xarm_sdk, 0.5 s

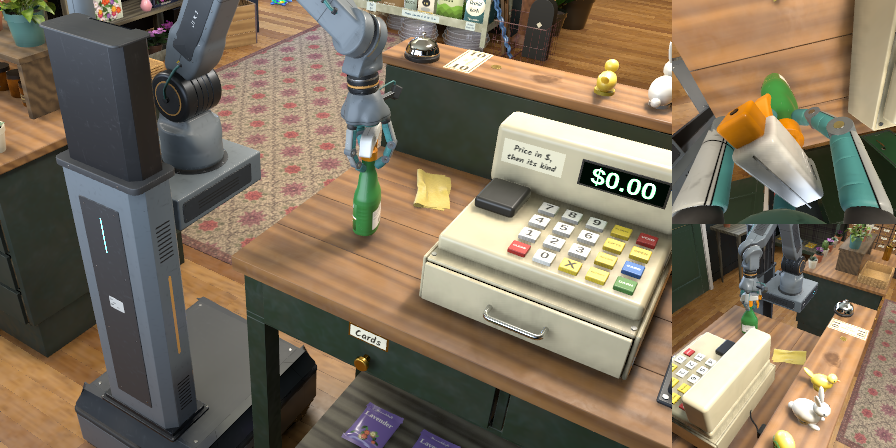R 60 -481 175, 4 -11 -99, -66 -74 6, 21, tips 0 -18 147, 16 10 146, -17 11 147. Camera -1005 -1077 826, 71 44 -55, 55 -84 3
arm.set_servo_cartesian([60.3, -480.5, 175.4, 176.6, -6.0, -41.4])
arm.set_gripper_position(128)
arm.move_thumb(0.0, -17.8, 146.6)
arm.move_index(15.6, 9.5, 146.0)
arm.move_middle(-16.9, 10.6, 146.7)

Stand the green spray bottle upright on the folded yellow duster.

arm.set_servo_cartesian([137.6, -494.2, 177.9, 176.4, -5.9, -39.1])
arm.set_gripper_position(40)
arm.move_thumb(0.0, 3.9, 134.8)
arm.move_index(-9.9, -5.4, 129.2)
arm.move_middle(10.1, -6.3, 128.7)
